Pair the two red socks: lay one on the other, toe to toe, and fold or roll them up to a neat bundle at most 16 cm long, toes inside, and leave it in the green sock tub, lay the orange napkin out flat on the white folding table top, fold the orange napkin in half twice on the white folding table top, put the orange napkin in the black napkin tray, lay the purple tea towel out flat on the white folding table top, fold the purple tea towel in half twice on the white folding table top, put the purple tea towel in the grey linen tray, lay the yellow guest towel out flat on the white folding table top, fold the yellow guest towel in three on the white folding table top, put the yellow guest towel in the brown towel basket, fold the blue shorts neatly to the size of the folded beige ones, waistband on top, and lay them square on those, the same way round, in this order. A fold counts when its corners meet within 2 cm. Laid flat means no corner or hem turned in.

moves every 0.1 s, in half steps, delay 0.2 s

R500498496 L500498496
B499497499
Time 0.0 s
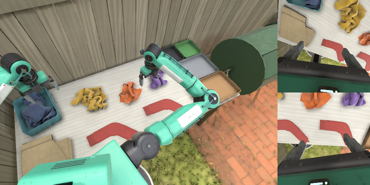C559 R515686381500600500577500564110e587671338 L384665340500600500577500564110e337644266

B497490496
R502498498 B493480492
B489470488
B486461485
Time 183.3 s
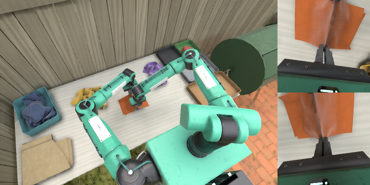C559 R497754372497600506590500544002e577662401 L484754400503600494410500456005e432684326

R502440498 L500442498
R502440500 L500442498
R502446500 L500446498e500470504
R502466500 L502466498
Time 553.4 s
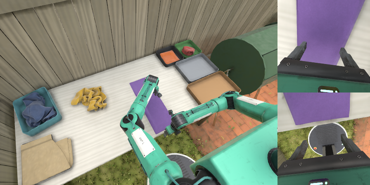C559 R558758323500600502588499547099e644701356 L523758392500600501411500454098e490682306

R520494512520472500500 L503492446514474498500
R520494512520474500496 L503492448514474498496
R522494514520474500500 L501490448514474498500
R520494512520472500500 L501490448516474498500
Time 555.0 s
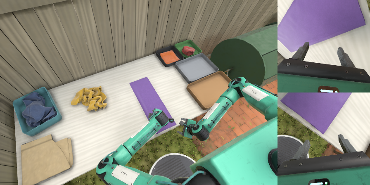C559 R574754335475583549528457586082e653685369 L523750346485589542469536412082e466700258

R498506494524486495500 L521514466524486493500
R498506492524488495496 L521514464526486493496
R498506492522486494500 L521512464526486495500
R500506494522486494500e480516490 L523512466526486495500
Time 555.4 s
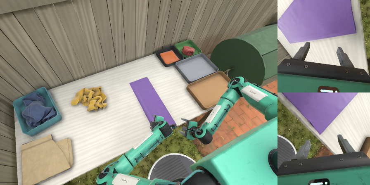C559 R575755335469575558515443581078e650686369 L526751339481582553483551415078e467705247

R498506494522486494500e494526482 L523512466526486493500
R498506494524486495496e505532476 L523512466526486493496
R498506494524486495500e511530474 L521510466526486495500
R498508492522486494500e511528474 L523510464526486495500
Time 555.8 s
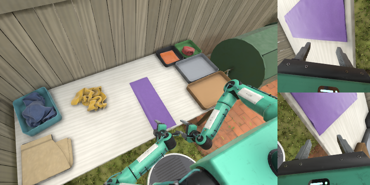C559 R574757334466566567504430572074e646690366 L530754331479572566494567426074e471710235

R498506494522486494500e513528474 L521510464526486493500
R500506494524486495496e513526476 L519512464526486493496
R500506492524486495500e515524476 L519512464526486495500
R498506492522486494500e515524474 L523512464526486495500
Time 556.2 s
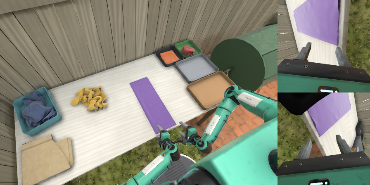C559 R574758333461556573494419558070e649696361 L534757324474559576506580440070e477713224

R498504492522486494500e517522476 L521510464524486495500
R498508494522488496500e519522474 L519512466524486495500
R500530498522492500500e525532461 L512530480524492499500
R500552502520496506496e529542447 L506552494522498506496
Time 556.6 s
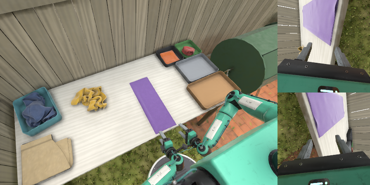C559 R573760331456545578485411543066e652701356 L539759317468546583515589457066e484716216

R500562504520500508500e529546439 L498562504518500510500
R498560508518500508500e513538446 L494560510516500508500
R487542530510500506500e496514480 L481540532512500504500
R473518555e486492514 L471518555504500502500
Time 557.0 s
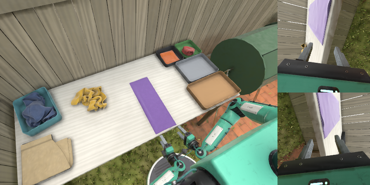C559 R573769332452531582486405528062e657710345 L540769315464531588514595472062e490719215

R469506563e485486524 L467508565
R475504549e488488518 L477506556
R485508528 L485506534
R494510508 L494510512
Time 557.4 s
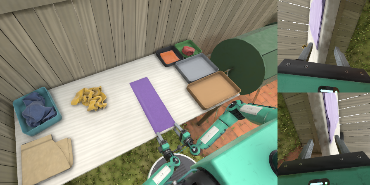C559 R568775341451526583489403523062e655710344 L535775325464525590511597477062e491721222

R500512498 L498512502
R502510498 L500510500
R502506496 L502506498
R504504492 L504502492
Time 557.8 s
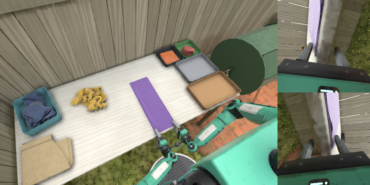C559 R566778345451526583489403524062e654710345 L533777330464526590511597477062e491721225

R508504484 L508502482
R513504474 L515502472
R517504470 L517502468e498500488
R517504470 L517502466
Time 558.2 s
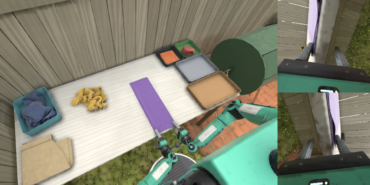C559 R567778344451525583489403523063e654711344 L533778329464525590511597477063e492721225

R517502470 L515500466
R515502472 L515500466
R510502482e498502498 L508500478
hold
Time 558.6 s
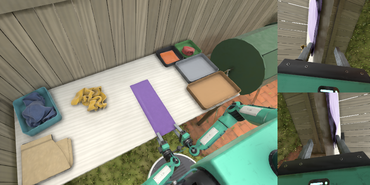C559 R569778339451525583489403523063e656712342 L536778322464525590511597477062e492721222

hold
hold
hold
R502494498504500502493 L500492500504500502494
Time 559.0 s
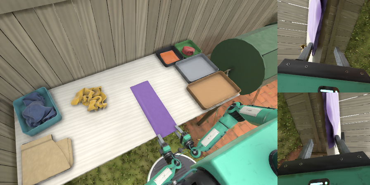C559 R570778337451525583489403523063e655712341 L537778320464525590511597477062e492721220

R502484500510500504483 L498484502510500504484
R500478500514500506500 L498478502514500506500
R502480498516500506491 L500480500516500508492
R502476498516500508500 L502478500516500508500
R502478496512500506495e506504490 L502480496512500506494
